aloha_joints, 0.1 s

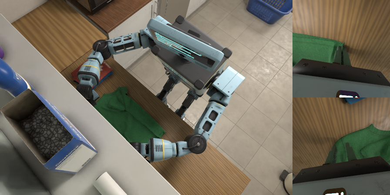R joints 102 39 -72 79 79 -98 -50, 589 -280 949, 0 0 -100, -100 4 0, 29. L joints 104 18 -79 64 78 -93 -52, 616 128 915, 0 0 -100, 99 -12 0, 3. Torso joints 430. Base. Camera 691 258 2134, -29 -26 -92, -69 72 2
[1.813, 0.311, -1.373, 1.123, 1.356, -1.622, -0.903, 0.03, 1.787, 0.688, -1.257, 1.375, 1.381, -1.715, -0.877, 0.26, 0.430, 0.000, 0.000, 0.000]

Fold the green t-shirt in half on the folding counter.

[1.810, 0.311, -1.374, 1.121, 1.355, -1.619, -0.905, 0.02, 1.825, 0.617, -1.266, 1.275, 1.374, -1.732, -1.025, 0.31, 0.430, 0.000, 0.000, 0.000]
